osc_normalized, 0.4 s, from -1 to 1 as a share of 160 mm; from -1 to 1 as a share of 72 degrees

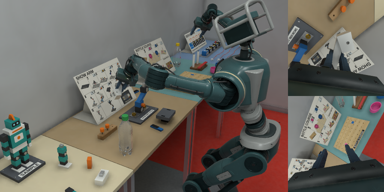R 440 -443 405, 52 -25 -82, -74 -61 -29, 58. L 608 217 220, 54 -3 -84, 70 57 43, 20. Base. Camera -256 1430 861, 46 -78 -42, -86 -51 0

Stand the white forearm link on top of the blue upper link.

[0.000, 0.000, 0.000, 0.000, 0.000, 0.000, -0.05, -0.002, -0.256, 0.131, -0.207, -0.151, 0.249, 0.99, 0.000, 0.000, 0.000]
